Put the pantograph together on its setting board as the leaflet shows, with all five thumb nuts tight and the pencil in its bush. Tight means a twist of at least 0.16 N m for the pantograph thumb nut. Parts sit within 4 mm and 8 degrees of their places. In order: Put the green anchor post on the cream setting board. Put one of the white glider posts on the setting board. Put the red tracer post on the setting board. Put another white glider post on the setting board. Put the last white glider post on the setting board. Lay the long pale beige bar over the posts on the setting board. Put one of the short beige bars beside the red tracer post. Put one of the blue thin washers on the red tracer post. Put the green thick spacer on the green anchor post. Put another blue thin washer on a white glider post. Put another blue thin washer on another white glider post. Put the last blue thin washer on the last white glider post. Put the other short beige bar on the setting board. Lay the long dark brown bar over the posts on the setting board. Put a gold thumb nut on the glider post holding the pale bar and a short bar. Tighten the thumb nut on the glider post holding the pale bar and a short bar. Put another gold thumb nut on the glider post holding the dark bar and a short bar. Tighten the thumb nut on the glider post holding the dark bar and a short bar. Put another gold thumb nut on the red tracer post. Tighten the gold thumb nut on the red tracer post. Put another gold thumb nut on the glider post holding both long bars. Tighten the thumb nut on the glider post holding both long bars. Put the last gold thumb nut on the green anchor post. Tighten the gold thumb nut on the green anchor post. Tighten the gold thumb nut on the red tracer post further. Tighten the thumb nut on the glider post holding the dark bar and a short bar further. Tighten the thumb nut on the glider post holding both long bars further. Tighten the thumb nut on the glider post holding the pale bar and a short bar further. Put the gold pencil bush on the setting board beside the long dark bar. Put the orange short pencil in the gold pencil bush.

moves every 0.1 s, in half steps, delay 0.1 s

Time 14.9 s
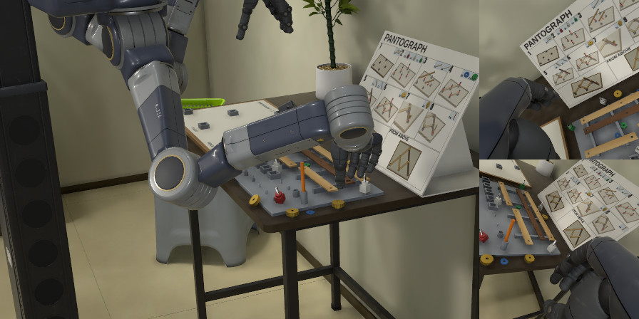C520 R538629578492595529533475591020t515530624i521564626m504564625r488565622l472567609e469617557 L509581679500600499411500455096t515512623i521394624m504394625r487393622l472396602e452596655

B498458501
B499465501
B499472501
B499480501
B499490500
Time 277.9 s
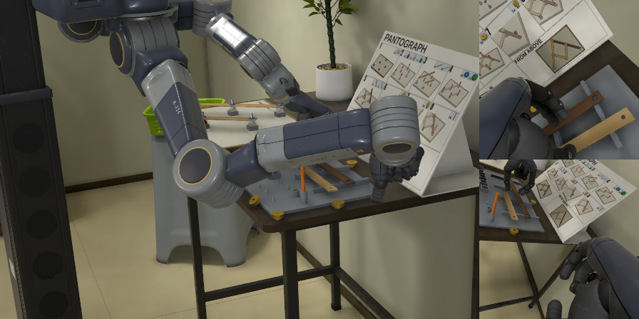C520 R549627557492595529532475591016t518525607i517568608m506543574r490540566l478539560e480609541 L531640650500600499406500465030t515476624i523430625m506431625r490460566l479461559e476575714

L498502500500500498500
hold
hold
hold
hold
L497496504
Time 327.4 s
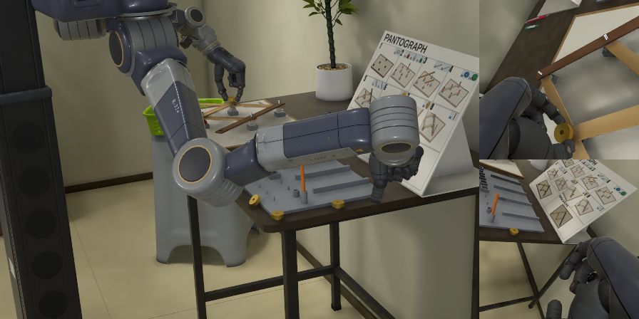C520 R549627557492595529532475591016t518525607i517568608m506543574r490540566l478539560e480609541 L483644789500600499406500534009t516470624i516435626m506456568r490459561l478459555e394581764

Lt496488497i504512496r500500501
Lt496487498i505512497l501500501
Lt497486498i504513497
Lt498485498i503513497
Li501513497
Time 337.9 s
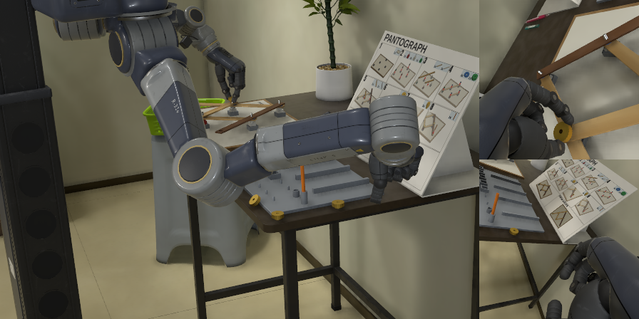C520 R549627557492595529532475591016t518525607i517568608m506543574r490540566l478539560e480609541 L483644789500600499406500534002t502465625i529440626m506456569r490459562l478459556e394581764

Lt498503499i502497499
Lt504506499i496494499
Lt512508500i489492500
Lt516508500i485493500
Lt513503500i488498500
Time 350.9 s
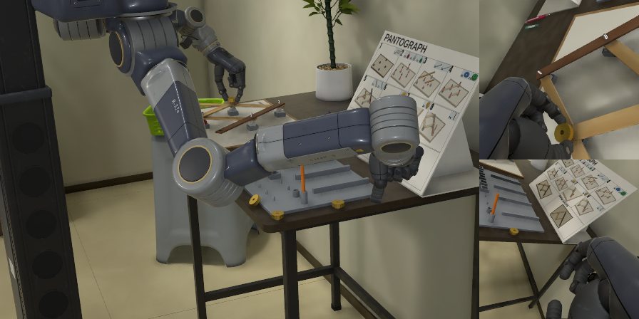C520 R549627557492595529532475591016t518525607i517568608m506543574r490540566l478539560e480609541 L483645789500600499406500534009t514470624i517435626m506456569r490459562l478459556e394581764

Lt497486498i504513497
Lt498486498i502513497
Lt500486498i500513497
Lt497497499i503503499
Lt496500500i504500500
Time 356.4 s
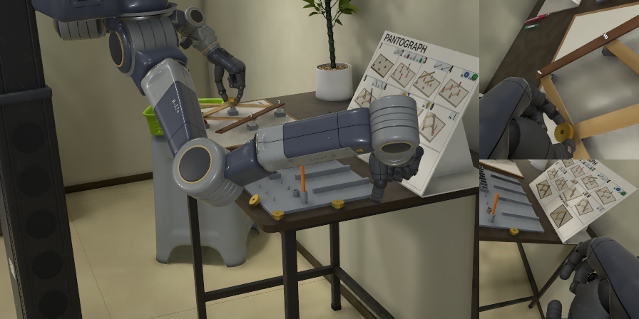C520 R549627557492595529532475591016t518525607i517568608m506543574r490540566l478539560e480609541 L483645790500600499406500534009t517470624i515435625m506456569r490459562l478459556e394581764

Lt497489497i504512497
Lt496488497i504512497
Lt496487498i504513497
Lt497486498i504513497
Lt498486498i503514497
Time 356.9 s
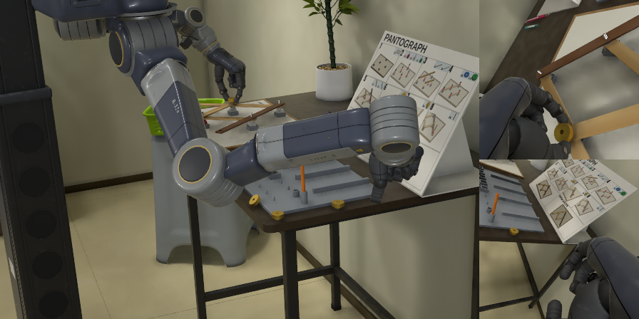C520 R549627557492595529532475591016t518525607i517568608m506543574r490540566l478539560e480609541 L483645789500600499406500534007t509468624i522436626m506456569r490459562l478459556e394581764

Lt499486498
Lt496496499i503503499
Lt496499500i504501500
Lt496501500i505498500
Lt498503500i502497500
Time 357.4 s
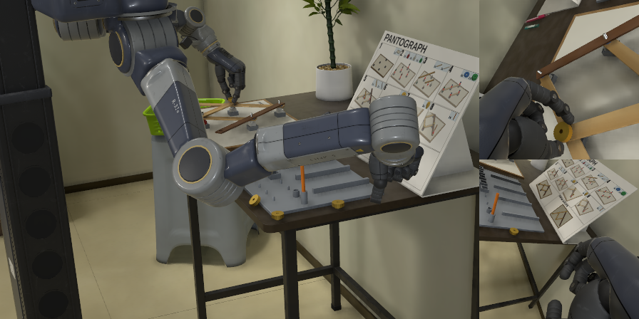C520 R549627557492595529532475591016t518525607i517568608m506543574r490540566l478539560e480609541 L483645790500600499406500534002t501465624i530440626m506456569r490459562l478459556e394581764

Lt505506500i496494500
Lt512508500i489492500
Lt516507500i485494500
Lt512503499i488498499
Lt507496499i494505499
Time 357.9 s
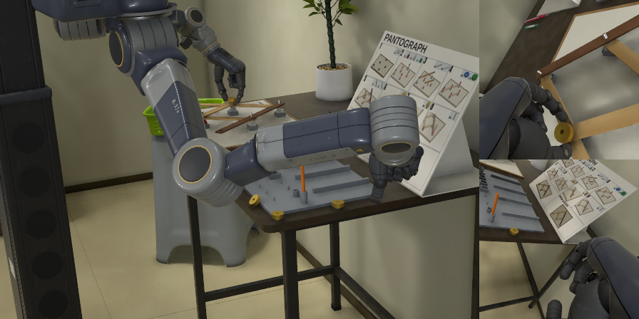C520 R549627557492595529532475591016t518525607i517568608m506543574r490540566l478539560e480609541 L483645790500600499406500534015t513473625i519431626m506456569r490459562l478459556e394581764

Lt502490498i499510498
Lt501487498i501513498
Lt498489498
Lt497490498i502511498
Lt497490497i504512497
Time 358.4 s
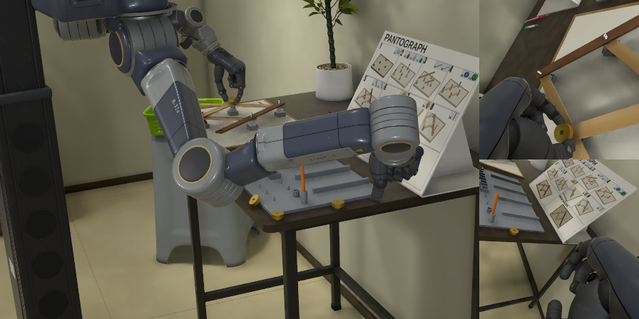C520 R549627557492595529532475591016t518525607i517568608m506543574r490540566l478539560e480609541 L483645789500600499406500534009t516469624i515435626m506456569r490459562l478459556e394581764

Lt496489497i505512496
Lt496488497i506513496
Lt496487498i505513497
Lt497486498i503513497
Lt499485498i501513497
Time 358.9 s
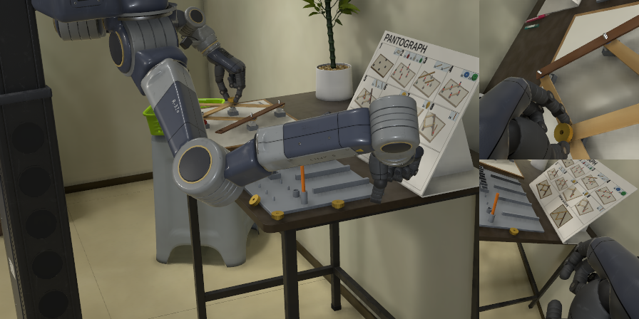C520 R549627557492595529532475591016t518525607i517568608m506543574r490540566l478539560e480609541 L483645790500600499406500534006t508468624i524437626m506456569r490459562l478459556e394581764

hold
Lt496498500i503502500
Lt495501500i504499500
Lt496502500i504498500
Lt501505500i499495500
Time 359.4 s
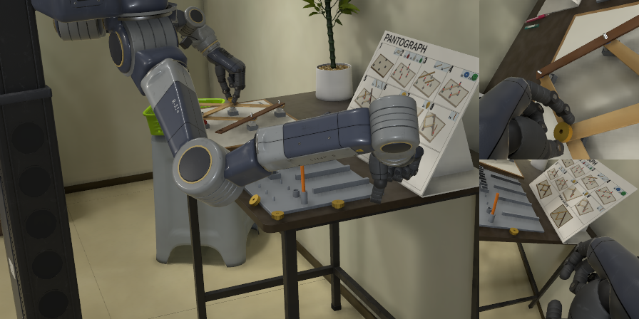C520 R549627557492595529532475591016t518525607i517568608m506543574r490540566l478539560e480609541 L483645790500600499406500534003t500465624i530440626m506456569r490459562l478459556e394581764

Lt509507500i492492500
Lt515508500i486492500
Lt515505500i486495500
Lt510499499i492502499
Lt504492498i498509498
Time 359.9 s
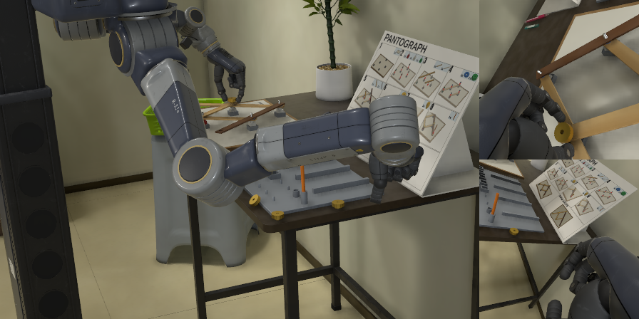C520 R549627557492595529532475591016t518525607i517568608m506543574r490540566l478539560e480609541 L483645790500600499406500534015t515474625i516430626m506456569r490459562l478459556e394581764

Lt501488498i501513498
Lt498489498i502512498
Lt497490498
L498500500t497490497i503511497
Lt496489497i503512497
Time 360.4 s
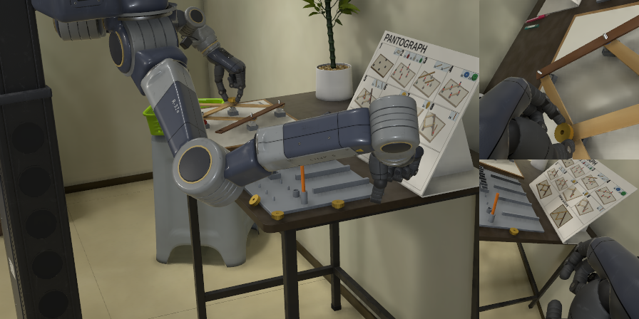C520 R549627557492595529532475591016t518525607i517568608m506543574r490540566l478539560e480609541 L483645789500600499406500534009t515470624i516435626m506456569r490459562l478459556e394581764

Lt496488497i504512496
Lt496487498i505513497
Lt497486498
Lt498485498i503513497
Li501513497
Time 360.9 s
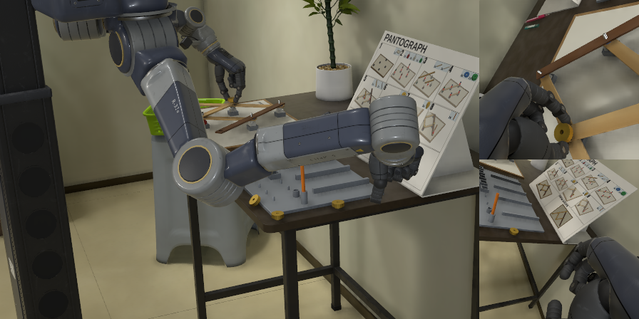C520 R549627557492595529532475591016t518525607i517568608m506543574r490540566l478539560e480609541 L483645789500600499406500534006t507468624i524437626m506456569r490459562l478459556e394581764

Lt496497500i503503500
Lt496500500i504500500
Lt496502500i504498500
Lt499503500i501496500
Lt506507500i495493500
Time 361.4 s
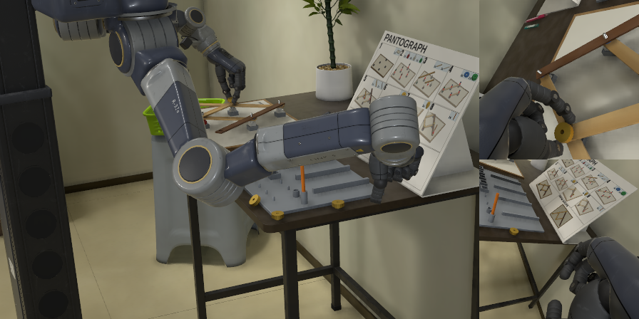C520 R549627557492595529532475591016t518525607i517568608m506543574r490540566l478539560e480609541 L483645790500600499406500534003t500465624i531440626m506456569r490459562l478459556e394581764

Lt513508500i488492500
Lt516507500i485494500
Lt512502499i489499499
Lt506495499i495506499
Lt502489498i500512498
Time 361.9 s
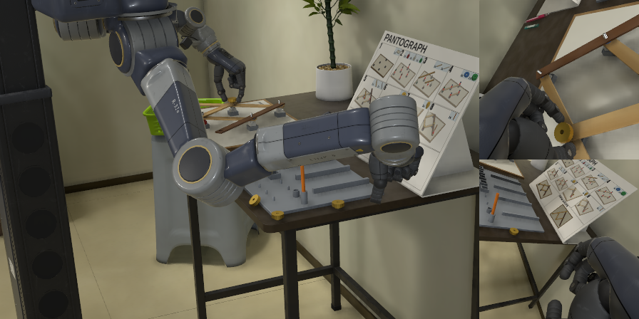C520 R549627557492595529532475591016t518525607i517568608m506543574r490540566l478539560e480609541 L483645790500600499406500534015t515474624i516431626m506456569r490459562l478459556e394581764

Lt500487498i501513498
Lt498489498i502511498
Lt497490497i503511497
Lt496489497i504512497
Lt496489497i505512496
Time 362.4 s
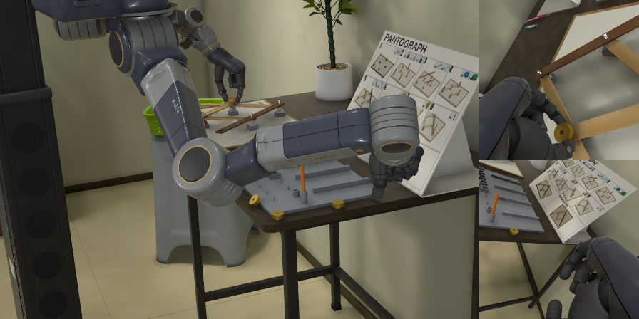C520 R549627557492595529532475591016t518525607i517568608m506543574r490540566l478539560e480609541 L483645789500600499406500534009t516469624i516435626m506456569r490459562l478459556e394581764

Lt496487497i505512496
Lt496486498i504513497
Lt497485498i502513497
Li501513497
Lt501486498i500513497
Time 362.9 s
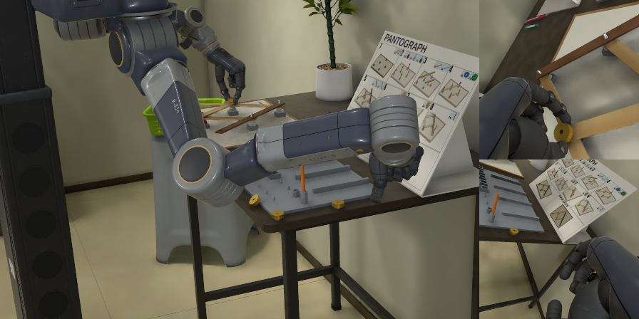C520 R549627557492595529532475591016t518525607i517568608m506543574r490540566l478539560e480609541 L483645790500600499406500534004t505466624i525438626m506456569r490459562l478459556e394581764

Lt497498500i504502500
Lt495501500i504498500
Lt497503500i503496500
Lt503506500i498494500
Lt510508500i490492500
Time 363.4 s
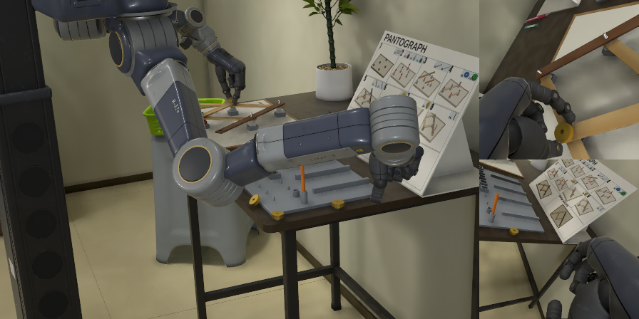C520 R549627557492595529532475591016t518525607i517568608m506543574r490540566l478539560e480609541 L483645790500600499406500534004t499466624i531438626m506456569r490459562l478459556e394581764

Lt516508500i485493500
Lt514504499i487497499
Lt508498499i493503499
Lt503491498i498510498
Lt501487498i501513498
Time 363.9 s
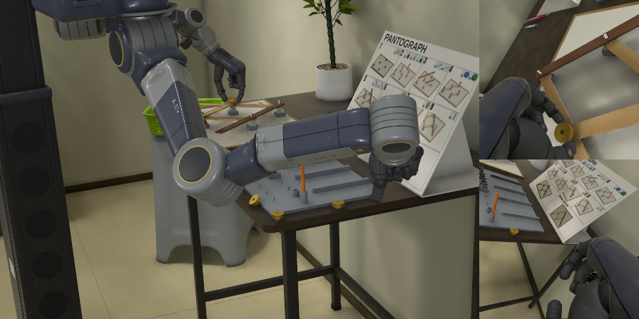C520 R549627557492595529532475591016t518525607i517568608m506543574r490540566l478539560e480609541 L483645790500600499406500534013t516472624i515433625m506456569r490459562l478459556e394581764

Lt498489498i502512498
hold
Lt497490497
Li503511497
Lt497489497
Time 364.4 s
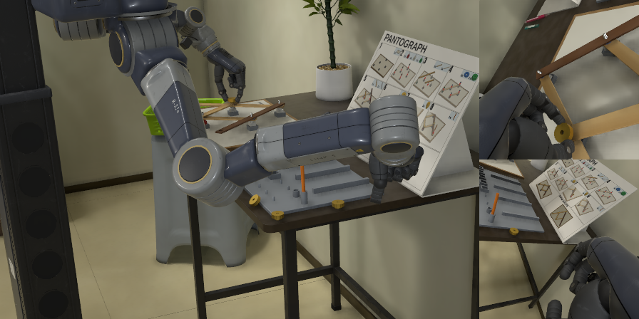C520 R549627557492595529532475591016t518525607i517568608m506543574r490540566l478539560e480609541 L483645789500600499406500534009t515470624i516435626m506456569r490459562l478459556e394581764

Li503512497
Lt498489498i503512497
Lt498488498
Li502512497
Lt498499500i502500500
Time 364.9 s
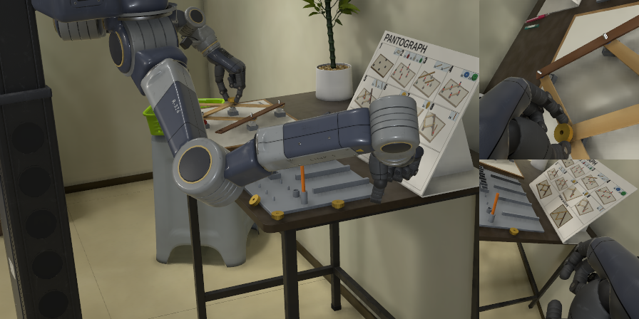C520 R549627557492595529532475591016t518525607i517568608m506543574r490540566l478539560e480609541 L483645789500600499406500534008t510469624i521436626m506456569r490459562l478459556e394581764

Lt498503500i503497500
Lt498504500i502496500
Lt500504499i499497499
Lt504503500i495497500
Lt508502500i492498500
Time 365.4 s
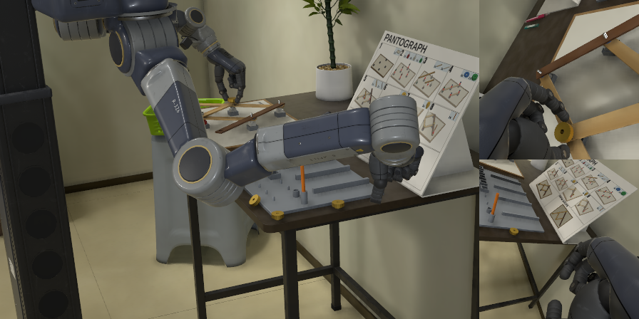C520 R549627557492595529532475591016t518525607i517568608m506543574r490540566l478539560e480609541 L483645790500600499406500534013t508472624i523433625m506456569r490459562l478459556e394581764

Lt509501500i493498500
Lt506498499i496502499
Lt503493499i499508499
Lt501488498i501513498
Lt498488498i502513498
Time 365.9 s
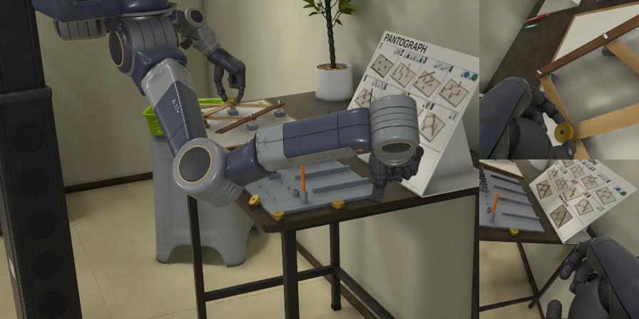C520 R549627557492595529532475591016t518525607i517568608m506543574r490540566l478539560e480609541 L483645790500600499406500534011t517471624i515434625m506456569r490459562l478459556e394581764

hold
L498500500
hold
Lt498490497
hold
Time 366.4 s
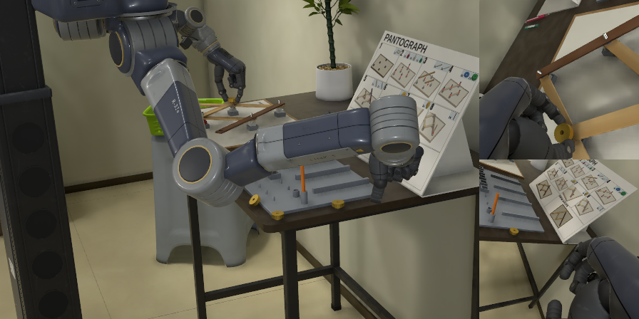C520 R549627557492595529532475591016t518525607i517568608m506543574r490540566l478539560e480609541 L483645789500600499406500534009t516470624i516435626m506456569r490459562l478459556e394581764

Li502511497
hold
hold
Lt499500500i500501499
Lt499502500i500498499
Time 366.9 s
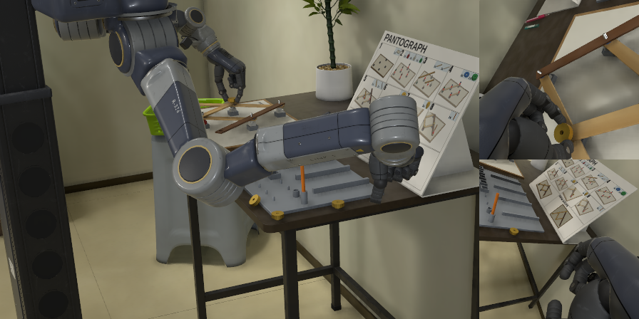C520 R549627557492595529532475591016t518525607i517568608m506543574r490540566l478539560e480609541 L483645789500600499406500534009t514470624i517435626m506456569r490459562l478459556e394581764

Lt499504500i501496500
hold
Lt501503500i499498500
Lt502501500i497499500
Lt504501500
Lt503499500i498501500
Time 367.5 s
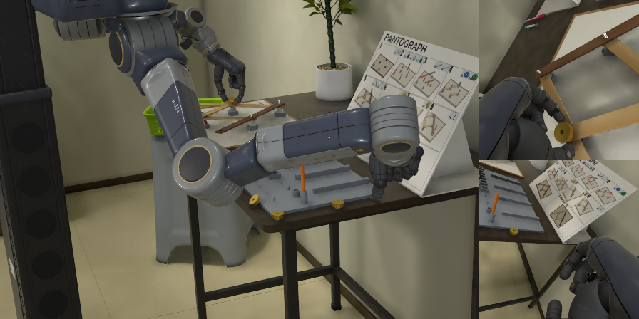C520 R549627557492595529532475591016t518525607i517568608m506543574r490540566l478539560e480609541 L483645790500600499406500534016t514474624i517431625m506456569r490459562l478459556e394581764

Lt502495499i500506499
Lt501489498i501511498
Lt500487498i501513498
Lt498489498i502511498
hold
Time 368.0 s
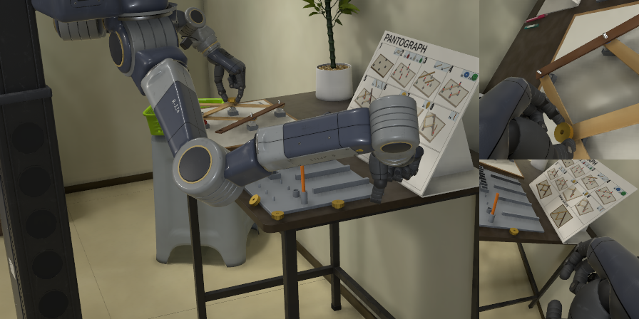C520 R549627557492595529532475591016t518525607i517568608m506543574r490540566l478539560e480609541 L483645790500600499406500534009t517469624i515435625m506456569r490459562l478459556e394581764

Li502511497
hold
Lt499490497
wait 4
Lt501492498i501509498
Lt500499499i500502499
Lt500504500i500496500
Lt500505500
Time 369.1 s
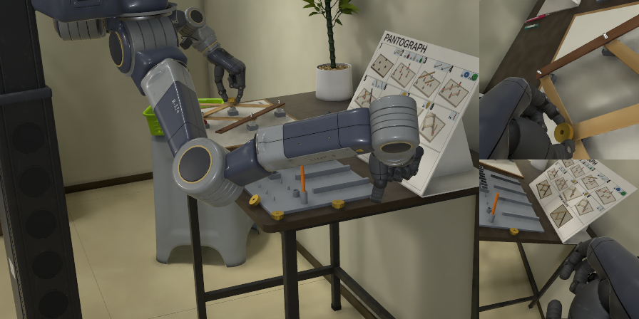C520 R549627557492595529532475591016t518525607i517568608m506543574r490540566l478539560e480609541 L483645789500600499406500534010t516470624i516434626m506456569r490459562l478459556e394581764

hold
Lt500502500
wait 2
Lm500500502r500500501
Lm500501504r500502503l500500502
Lr500502504
L499492496t499504501i499497500m500500503r500501503
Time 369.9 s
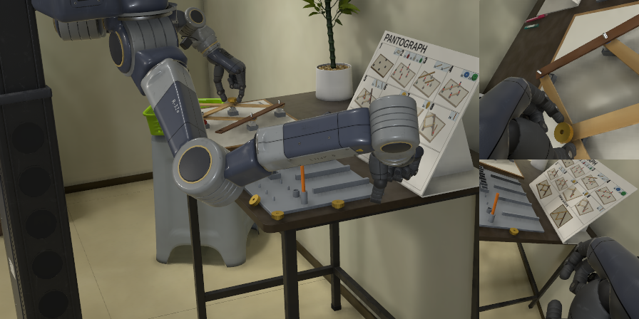C520 R549627557492595529532475591016t518525607i517568608m506543574r490540566l478539560e480609541 L483645790500600499406500534016t516474624i516431626m506456571r490459563l478459556e394581764

L501472482500498500500m500500502l500501501
L503458462t499504500e483468503
L507466432500498500500t500502500i500499500e474470499
L509480406500496500500l501501501e472478497
L511492396500494500500e480476498
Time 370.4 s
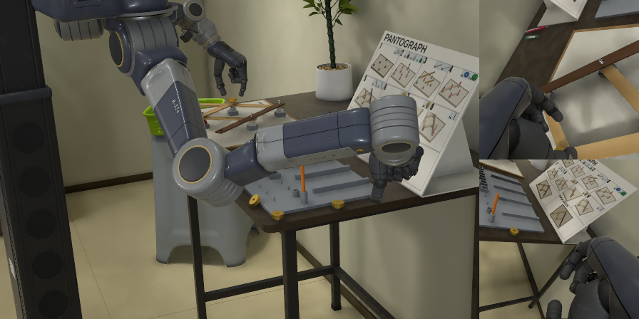C520 R549627557492595529532475591016t518525607i517568608m506543574r490540566l478539560e480609541 L485638778500600499405500533022t515479625i515428626m506457574r490460566l478460558e390576764

L511498396e490472500
L511500396498496500500l500500501e496472501
L511500396498496500500e509470504
L512500394498496500500e517466505
L514498395500494500500e533456506
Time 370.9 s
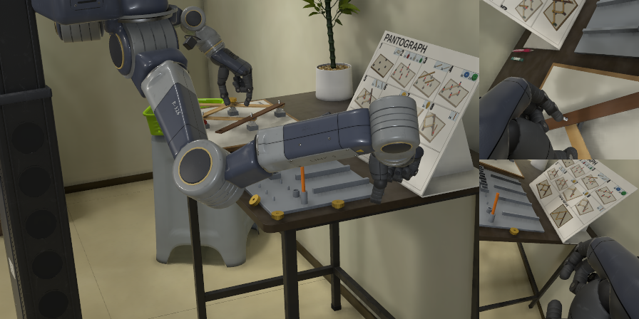C520 R549627557492595529532475591016t518525607i517568608m506543574r490540566l478539560e480609541 L488638750499600499404500529022t515479625i515427626m506457574r490460566l478461560e388568764

L514500395e546454506
L514500395498496500500e556460504
L514496395498494500500e565472502
L512498394500494500500e564494504
L511498396500494498500e567520502
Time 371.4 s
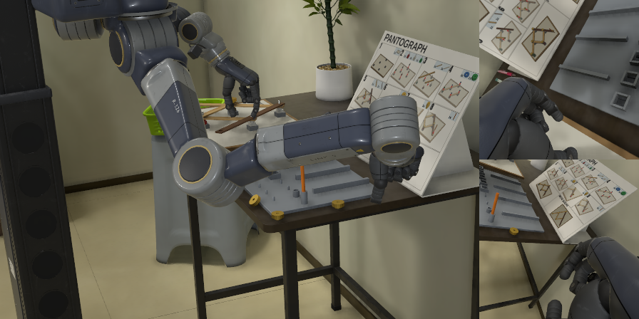C520 R549627557492595529532475591016t518525607i517568608m506543574r490540566l478539560e480609541 L493638721499600499403499525022t515479625i515427626m506457574r490460566l478461560e401557766

L511496396498494498500e571540499
L513498397498494500500e582546495
L513498397e597546484
L513500397500496500500e603542472
L511500396500494500500e607542461
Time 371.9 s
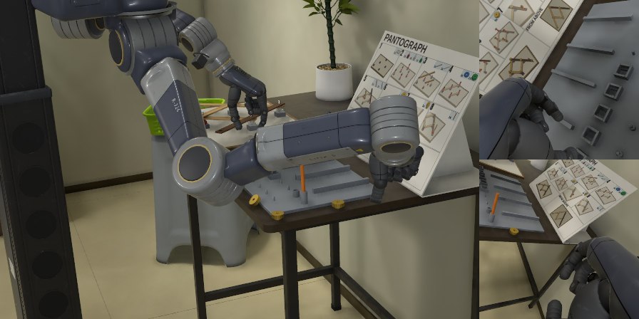C520 R549628557492595529532475591016t518525607i517568608m506543574r490540566l478539560e480608541 L496638693500600499402500520022t515479625i515427626m506457574r490460566l478461560e423567764

L513498397500494500500e609536449
L513498397e607528437
L511500396500496500500e604526424
L511500396500494498500e597522414
L509500396e586520410
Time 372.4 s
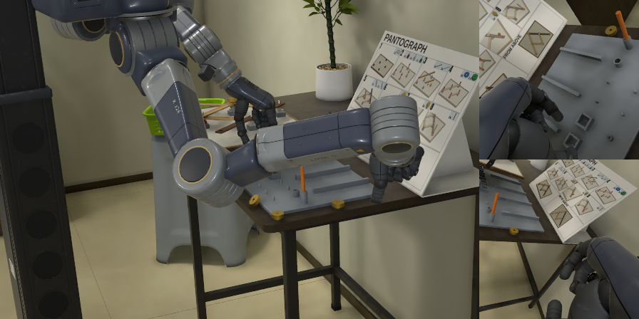C520 R549627557492595529532475591016t518525607i517568608m506543574r490540566l478539560e480609541 L501638664499600499401500516022t515479625i515427626m506457574r490460566l478461560e452576749

L509498396498496500500e575516404
L509500398498496500500e565512400
L511498398500496500500e556512395
L511498396500496500500e547510391
L511500396500496498500e538502395
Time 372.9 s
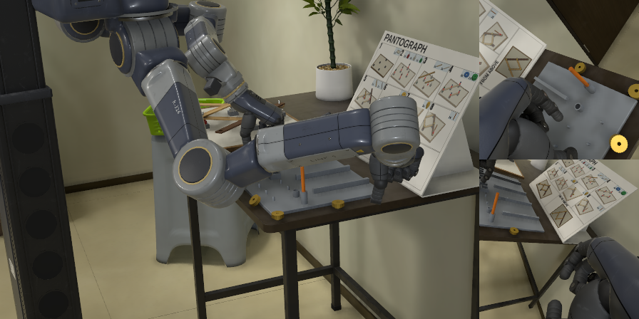C520 R549627557492595529532475591016t518525607i517568608m506543574r490540566l478539560e480609541 L504637636499600499401499512022t515479625i515427626m506457574r490460566l478461560e472580723

L511504400498496498500e527502397
L511508410498496498500e516508403
L507516430500496500500e507510428
L503522454
L500524476498498498500
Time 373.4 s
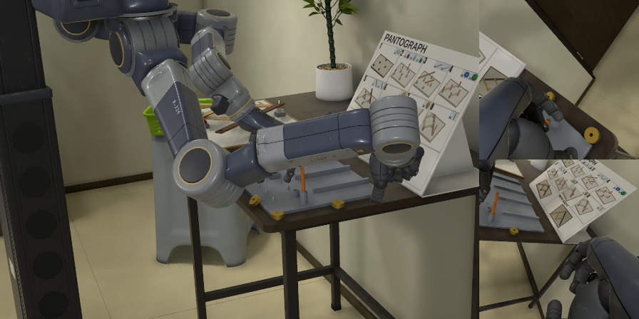C520 R549627557492595529532475591016t518525607i517568608m506543574r490540566l478539560e480609541 L507640614499600500400499508022t515479625i515427626m506457574r490460566l478461560e479581696

L500522490
hold
L498502500
hold
hold
L500518502500490500500
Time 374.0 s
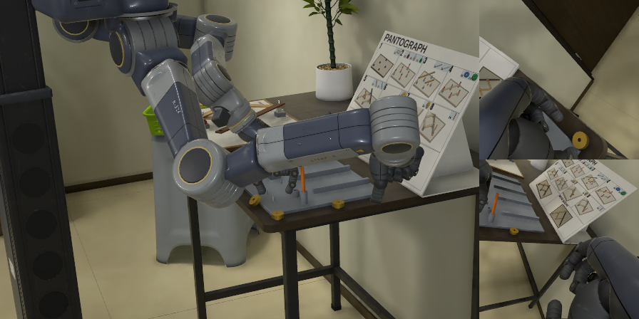C520 R549627557492595529532475591016t518525607i517568608m506543574r490540566l478539560e480609541 L508644610500600499400500507022t515479625i515427626m506457574r490460566l478461560e478584692

L502536502500482500500
L500540502500478500500
L501536504500478500500e495518475
L499530504e497510485
L498522502500496500500
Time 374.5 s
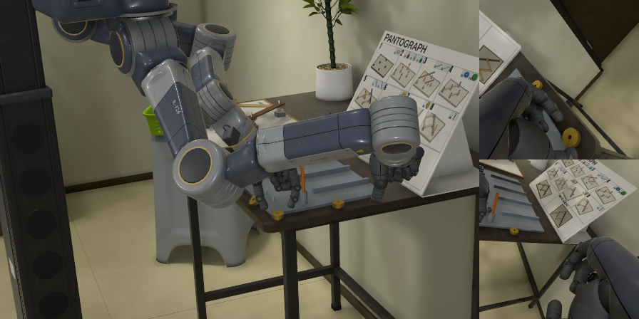C520 R549627557492595529532475591016t518525607i517568608m506543574r490540566l478539560e480609541 L509652610500600499400500492022t515479625i515427626m506457574r490460566l478461560e477588688

L498516502
L498512502
L498508502
L496504499
hold
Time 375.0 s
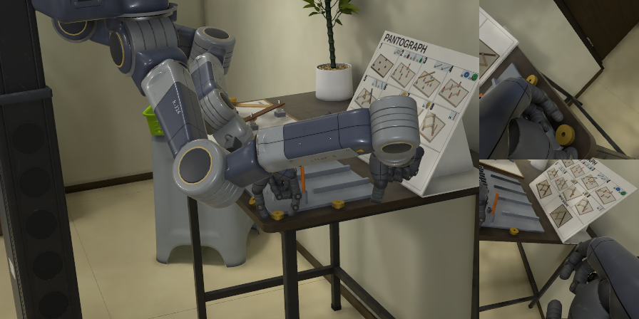C520 R549627557492595529532475591016t518525607i517568608m506543574r490540566l478539560e480609541 L509657611500600499400500490022t515479625i515427626m506457574r490460566l478461560e476590687

hold
L498498502t500495500i500505500
Lt500494500i500506500
Lt500494500i500506500
Lt500495500i500506500
Lt500495500i500506500
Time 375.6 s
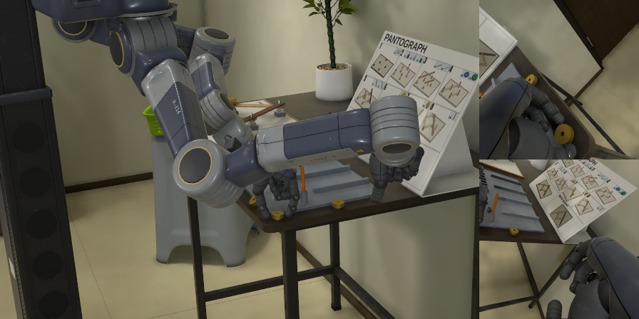C520 R549627557492595529532475591016t518525607i517568608m506543574r490540566l478539560e480609541 L508657611500600499400500490014t515474625i515433626m506457574r490460566l478461560e476591687

Lt500495500i500506500
Lt500496499i500505499m500500499
Lt501491497i502510497m500500497r500499498l501500498
Lt501485495i502515495r500500497
Lm500500497l501500497
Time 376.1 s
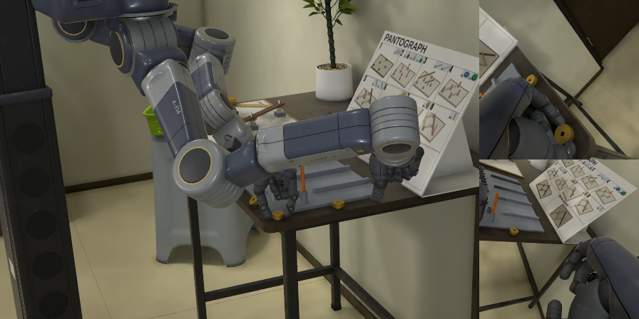C520 R549627557492595529532475591016t518525607i517568608m506543574r490540566l478539560e480609541 L508657611500600499400500490010t515472625i515436626m506456573r490460565l479461559e476590687

Lt501484495i502515495m500500497r500500497
Lm500500497r500500497l501500498
Lt501484496m500500497l500500498
Lt501485496m500500497r500500497l500500498
hold
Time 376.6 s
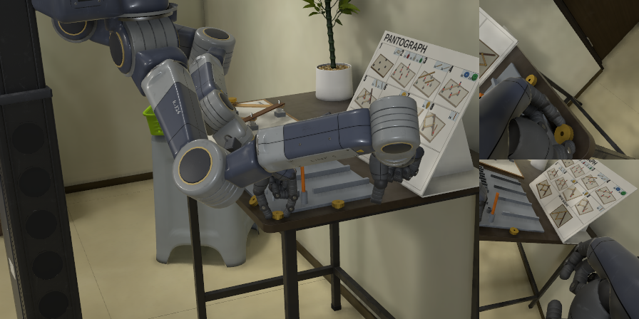C520 R549627557492595529532475591016t518525607i517568608m506543574r490540566l478539560e480609541 L508657610500600499400500490009t515471624i515437626m507456568r490460561l479461555e476591687

Lm500500497r500499497l500499498
hold
Lm500500497r500499498l500499498
L497498504
hold
Lm500499499r500499499l500499499
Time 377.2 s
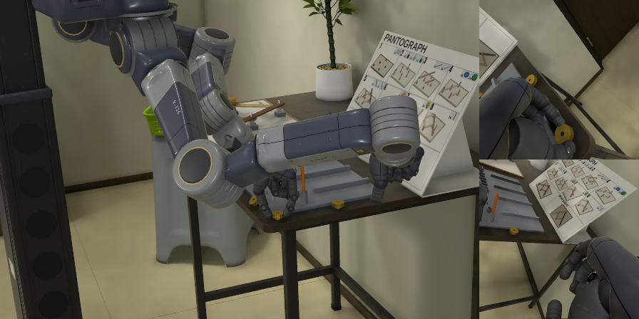C520 R549627557492595529532475591016t518525607i517568608m506543574r490540566l478539560e480609541 L508657611500600499400500490009t516471624i515437626m507456564r490459557l478459552e476591687

hold
hold
L497478504t500484496r499499499
L497454504
L499430508e510464510
L496416520500498500500e512454521
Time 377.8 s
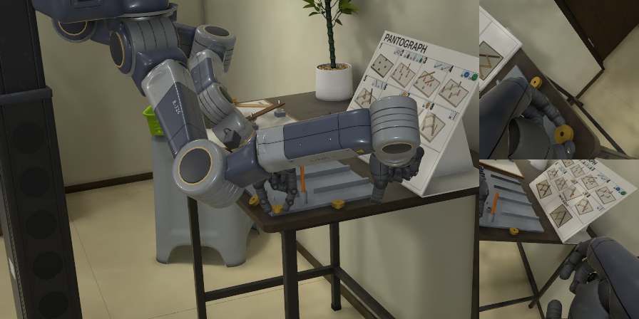C520 R549627557492595529532475591016t518525607i517568608m506543574r490540566l478539560e480609541 L508653611500600499400500490010t515471625i515437626m507455563r490458556l478458551e477589688

L495424548
L494446574
L493472594
L489488604502498500500e484494597
L488496608e476492597
